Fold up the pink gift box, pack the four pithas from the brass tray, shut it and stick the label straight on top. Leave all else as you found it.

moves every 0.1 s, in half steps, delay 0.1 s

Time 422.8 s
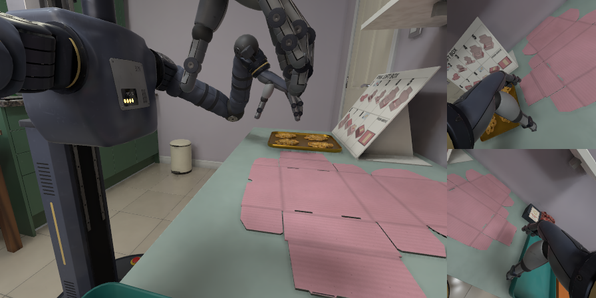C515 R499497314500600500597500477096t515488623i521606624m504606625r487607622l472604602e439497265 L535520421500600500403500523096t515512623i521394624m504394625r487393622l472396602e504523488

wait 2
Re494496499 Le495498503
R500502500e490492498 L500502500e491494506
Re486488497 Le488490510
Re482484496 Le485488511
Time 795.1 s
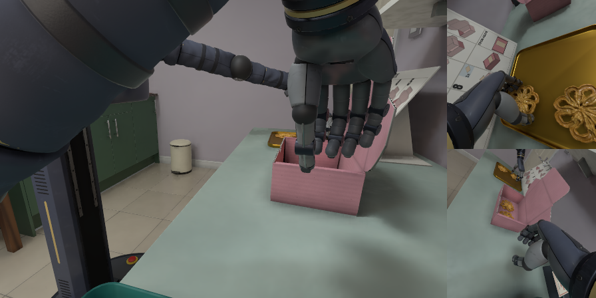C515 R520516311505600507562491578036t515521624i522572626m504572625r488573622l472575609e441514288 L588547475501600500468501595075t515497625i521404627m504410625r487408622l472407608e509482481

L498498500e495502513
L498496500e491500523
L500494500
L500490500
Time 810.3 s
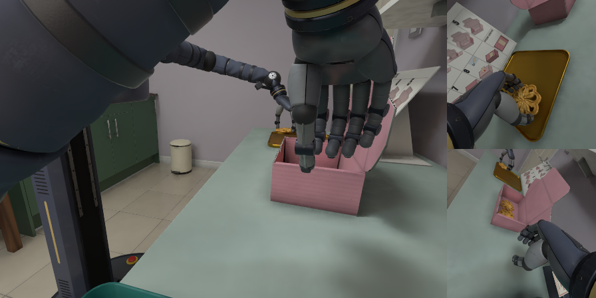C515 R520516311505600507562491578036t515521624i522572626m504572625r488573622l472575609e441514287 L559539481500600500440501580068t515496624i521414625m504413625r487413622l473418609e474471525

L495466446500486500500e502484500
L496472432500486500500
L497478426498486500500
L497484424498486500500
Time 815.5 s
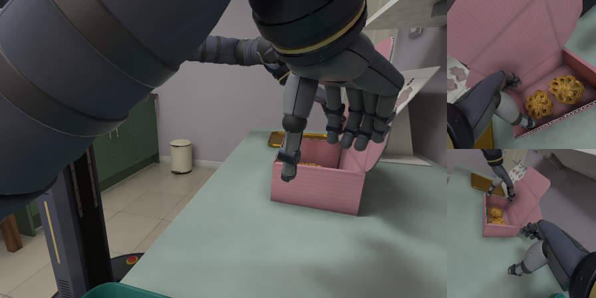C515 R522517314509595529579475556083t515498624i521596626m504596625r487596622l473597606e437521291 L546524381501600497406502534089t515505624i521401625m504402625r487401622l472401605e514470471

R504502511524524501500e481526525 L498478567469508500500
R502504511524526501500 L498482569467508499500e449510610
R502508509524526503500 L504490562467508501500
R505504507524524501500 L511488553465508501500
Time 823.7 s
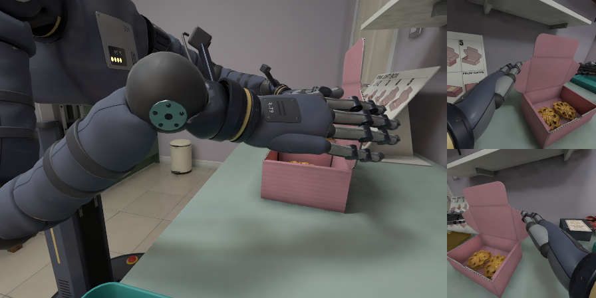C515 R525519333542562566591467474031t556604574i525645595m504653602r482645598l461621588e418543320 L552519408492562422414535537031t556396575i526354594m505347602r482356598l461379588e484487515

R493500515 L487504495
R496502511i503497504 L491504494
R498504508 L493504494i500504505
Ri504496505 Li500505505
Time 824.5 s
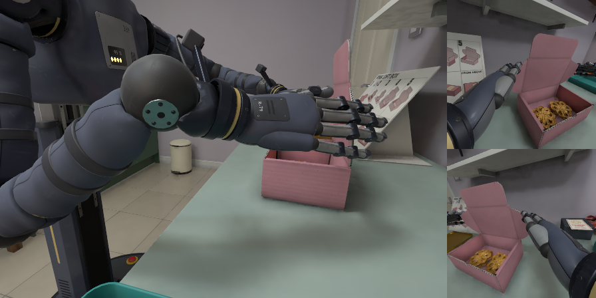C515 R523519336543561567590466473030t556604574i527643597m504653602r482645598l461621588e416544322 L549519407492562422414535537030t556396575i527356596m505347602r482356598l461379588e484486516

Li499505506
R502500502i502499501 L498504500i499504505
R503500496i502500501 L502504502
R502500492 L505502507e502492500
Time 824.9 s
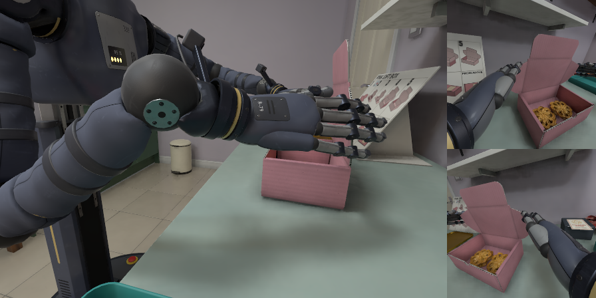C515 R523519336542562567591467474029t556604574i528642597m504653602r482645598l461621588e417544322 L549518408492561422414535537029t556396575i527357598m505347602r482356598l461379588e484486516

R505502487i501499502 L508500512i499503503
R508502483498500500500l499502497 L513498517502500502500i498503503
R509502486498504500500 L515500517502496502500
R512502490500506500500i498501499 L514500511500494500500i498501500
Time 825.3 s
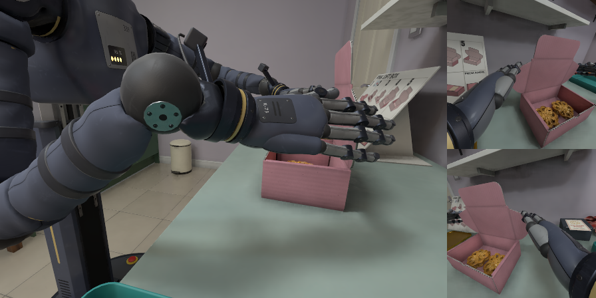C515 R525520333542562566590466474029t556604574i529642599m504653602r482645598l461621588e417543320 L551518410491562422414534537028t556396575i527360601m505347602r482356598l461379588e483485516

R517504495500508500500 L514500503500490500500i499500500
R519504498500508500500i498501498 L515502497500490500500i500497497
R521504498500508500500 L518504493500490500500i501496496
R520504500500506500500 L518506493500490500500
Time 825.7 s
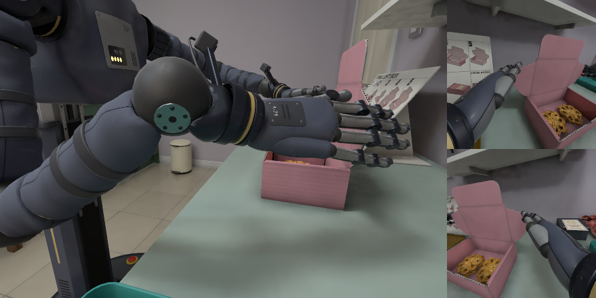C515 R528520332546562564589467469029t556604574i527643597m504653602r482645598l461621588e419543322 L555519411496562422411534531029t556396575i526359599m505347602r482356598l461379588e484483516

R520506500e513500497 L516506493500492500500
R520506500e511498486 L514510493
R518504502e508494483 L514512491500498500500
R516504503e505494485 L512512492
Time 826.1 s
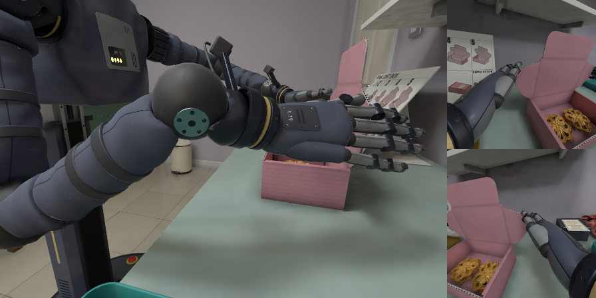C515 R533522332547562563588467467030t556604574i526643597m504653602r482645598l461621588e422543321 L558520409500562421410534527030t556396575i526357597m505347602r482356598l461379588e488480514

R512504502 L509508494
R506504501 L506506493
R502502500
L500502498
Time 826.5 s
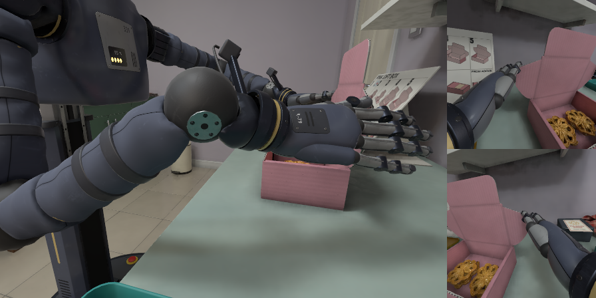C515 R535522332547562563588467467030t556604574i526643597m504653602r482645598l461621588e423542319 L560522407500562421410534526029t556396574i526357597m505347602r482356598l461379588e489482512

L500502500502500500500t499500501
hold
hold
L499502506500498500500t500501501
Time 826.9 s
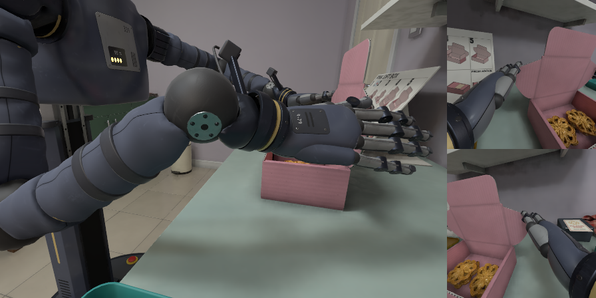C515 R535522332547562563588467467030t556604574i526643597m504653602r482645598l461621588e423542319 L560522408501562422410534526029t557396574i526357597m505347602r482356598l460379588e490482512

R498500502 L495502513500496500500
R495498503500498500500 L493502515500496500500t498500501l500501500
L493500513500496500500
R498500502500498500500 L493500507
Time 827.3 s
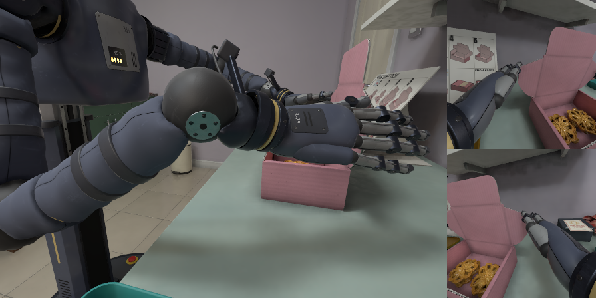C515 R535522332546562563589467468030t556604574i526643597m504653602r482645598l460621588e423542319 L559522410503562422409534524030t556397574i526357597m505347602r482356598l461380589e489480513

R497502504500498500500 L490500500l499496495
R495502503 L487502495
R496500501500498500500 L487502493
R496500501 L490502490t501500500
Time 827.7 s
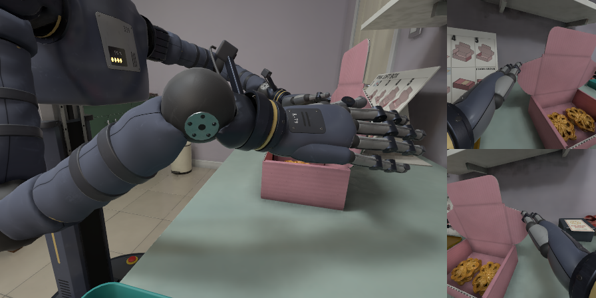C515 R534522333546562564589466469030t556604574i526643597m504653602r482645598l460621588e422542319 L557523410503562422409534523030t555396575i526357597m505347602r482356598l461380588e488477514

R498500502500498500500 L493500486
R497500505 L492500488
R494500507 L489500494
R492498511 L488500498t501500500
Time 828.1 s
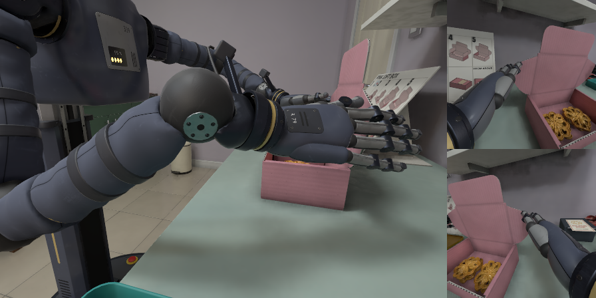C515 R533522334545562564589467470030t556604574i526643597m504653602r482645598l460621588e422542319 L555523408503562422409534523030t556396575i526357597m505347602r482356598l460379588e490475513

R490498508 L488498500
R491498506 L488500500
R491500506i501499502 L490500500
R493500507 L491500496t498499500
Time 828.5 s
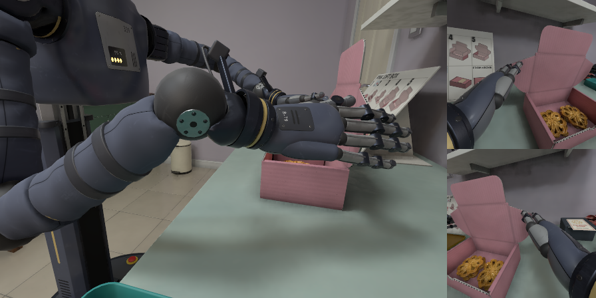C515 R531522335545562564589466470030t556604574i526643596m504653602r482645598l460621588e420543320 L552523408503562422409534523030t558397575i526357597m505347602r482356598l460379588e490473513

R494500507 L491500496
R494498507i501500501l500502497 L491498496
R493498507 L492498498t501500500i502501501
R490500508 L486498499
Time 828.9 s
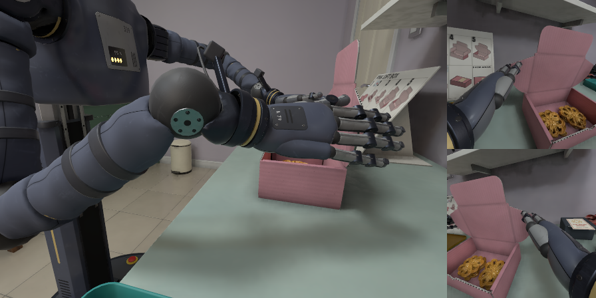C515 R530522336545562564589466469030t556604574i526645596m504653602r482645598l461621588e419543320 L551523408504562421409534523030t556396575i525356596m505347602r482356598l460379588e489472514

R487502512i502500500 L480500498i503501502
R483502513i502499501 L478500498t499500500i504501502
R483502513 L478500496i504502503
R489500514i504498502 L481500492t499500500i505502502
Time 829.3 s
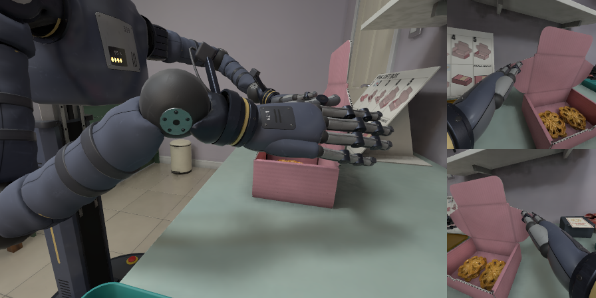C515 R527522338546561564589466469031t556604574i525646594m504653602r482645598l461621588e416544321 L547522408504561421409534522031t556396574i525354594m505347602r482356598l460379588e488471515

R493500513i504498503 L486500491
Ri504496504 Li505502502
R499500506i504496504 L495502495i504503503
Ri504495505 Li504504504
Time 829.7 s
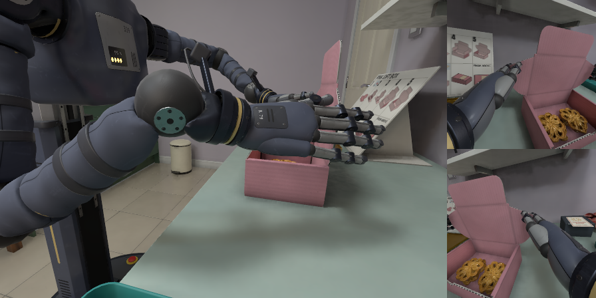C515 R525522339546561564589467469030t556604574i526645595m504653602r482645598l461621588e414544322 L545522408504561421409534522031t556396574i527355595m505347602r482356598l460379588e488470516

Li503504504
Ri503496504 Ll500501500
R498500508 L493502494i502503504
R496500509 L491502492i502502503
R496500511i503497504 L489500492l499496495
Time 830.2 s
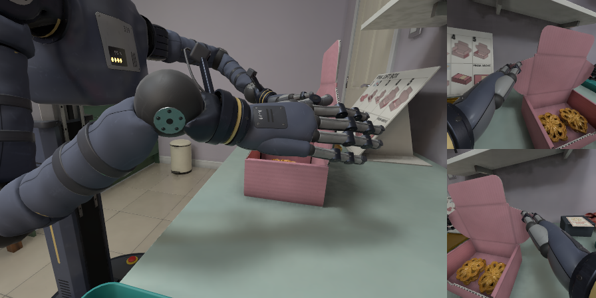C515 R525522339546561564589467469029t556604574i527642598m504653602r482645598l461621588e414544323 L545523408504561421409534522030t556396574i527357597m505347602r482356598l461381590e488470516

R495500513 L488500489
R495500515i503497503 L486502489
R496502518i504498502 L486502487i504503503e509484494
R496502518 L486502487i505503503
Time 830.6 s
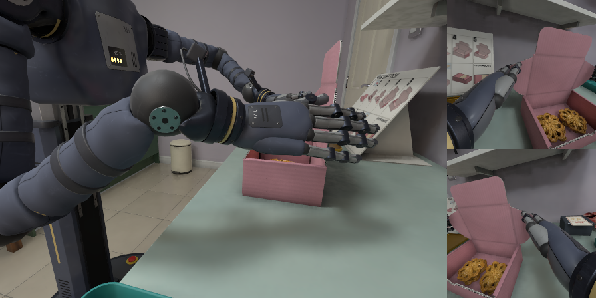C515 R524522340547561564588467468029t556604574i526642598m504653602r482645598l461621588e413545324 L544522408505561421408534521030t556396574i525356597m505347602r482356598l460380588e487470516

R495500515i504498503 L486502487
R496500511i504498502l499502497 L490502490
R498500510i502499501 L491500492
R498502510i501500500 L493500493
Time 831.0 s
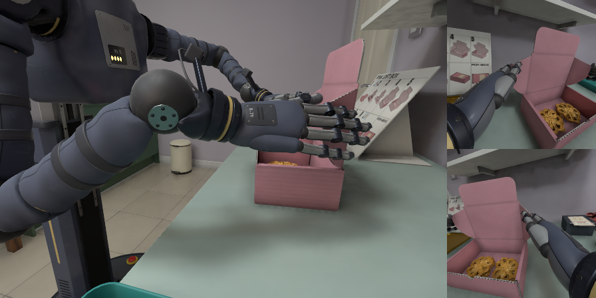C515 R523522342546561564589466469029t556604574i529642599m504653602r482645598l461621587e412544325 L541522406504561421409534522029t556396574i529358598m505347602r482356598l460379588e488468515

L495500495
R499500504i500501499 Li501500500
R500500502i499501500 Li500499500
L498500498
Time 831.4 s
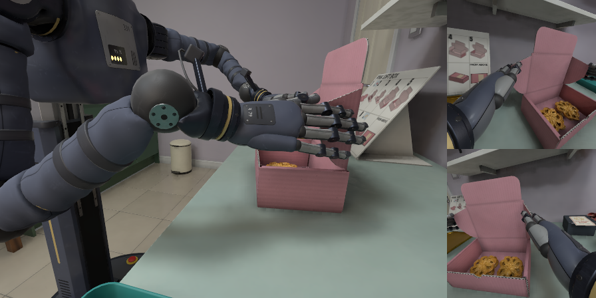C515 R522522344545562564589466470029t556604574i529642598m504653602r482645598l460621588e412544325 L540522406504561421409534523029t556396574i529358598m505347602r482356598l460379588e489468515

Ri499500500 Li499500500
Ri499499501 Li499500500
hold
Ri500500499
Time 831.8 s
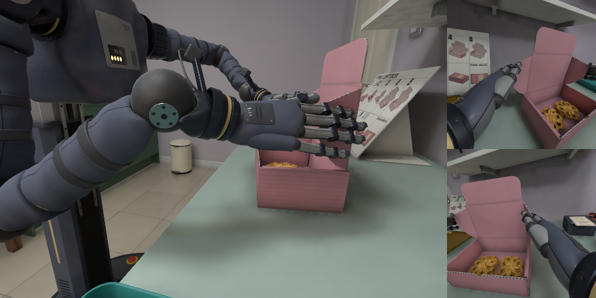C515 R522522344545562564589466470030t556604574i527643597m504653602r482645598l460621588e412544325 L540522405504562421409534523030t556396574i527357597m505347602r482356598l460379588e489468515

Li500502501
L498500498
R501500504i501499501 L497500495i500501500
R501500506i501500500 L493500494i501500500
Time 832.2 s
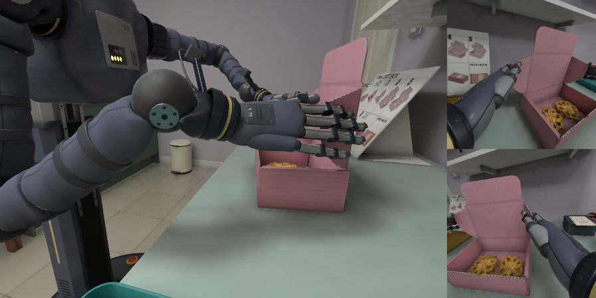C515 R523522344545562564589467470030t556604574i526643596m504653602r482645598l460621588e412544325 L540522405503562421409534523030t556396574i526357597m505347602r482356598l460379588e489468515

R500500508e504504493 L491500494
R500500510i501500500e501502484 L491500494i502500500
R500500510i501500501e499498484 L491500492i502500501
R500500508i502500501 L491498492
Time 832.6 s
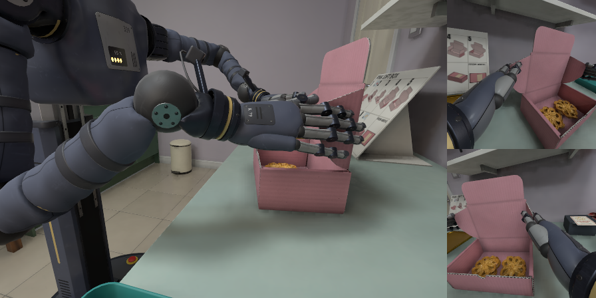C515 R523522345545562564589467470030t556604574i526644595m504653602r482645598l460621587e412545324 L539523404503562421409534523030t556396574i526357596m505347602r482356598l460379588e489468514

R500500508i503499502 L489500492i502502502
R500498510i503497504 L491502492
R500498508i504496505 L493502493i502502502l500501500
Li502502502
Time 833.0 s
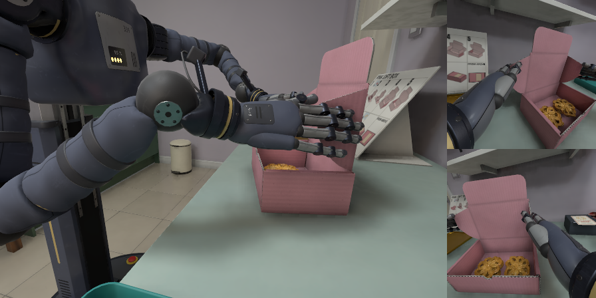C515 R523522347545562564589467469031t556604574i525646594m504653602r482645598l460621587e412545324 L537522403504561421409534522030t556396574i526357597m505347602r482356598l460379588e490467514

R501500504i505496504 L497500495i502502503
Ri505496504 Ll499496495
hold
R500500502 Li502500501
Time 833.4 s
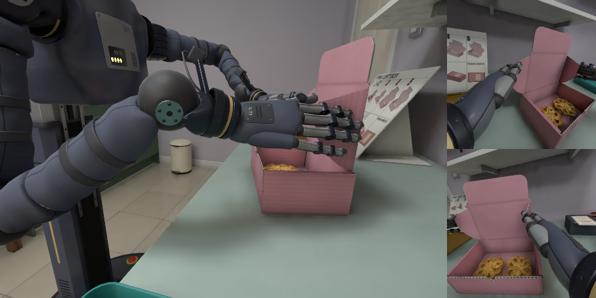C515 R523522347546562564589467469030t556604574i526644596m504653602r482645598l460621587e412545324 L537522403504561421409534522030t556396574i527357598m505347602r482356598l461381590e490467514

Ri504497503
Li501500500
Lt499499500i500502502
hold
